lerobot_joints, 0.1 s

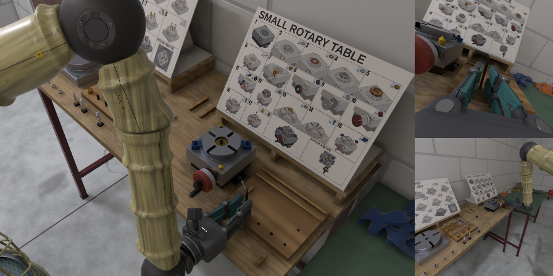R joints 120 33 -38 115 -40 97 -169, 608 -683 915, 99 -9 -7, -8 -99 8, 16. Torso joints 655. Base. Camera 181 -946 1650, 53 45 -71, 65 -76 0
{"j1.pos": 119.6, "j2.pos": 32.6, "j3.pos": -37.7, "j4.pos": 114.8, "j5.pos": -39.7, "j6.pos": 96.9, "j7.pos": -169.5, "grip.pos": 14, "t1.pos": 654.6, "forward.pos": 0.0, "left.pos": 0.0, "turn_left.pos": 0.0}

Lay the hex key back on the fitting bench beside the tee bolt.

{"j1.pos": 118.5, "j2.pos": 31.7, "j3.pos": -37.5, "j4.pos": 114.1, "j5.pos": -38.5, "j6.pos": 97.1, "j7.pos": -168.4, "grip.pos": 14, "t1.pos": 656.0, "forward.pos": 0.0, "left.pos": 0.1, "turn_left.pos": 0.0}
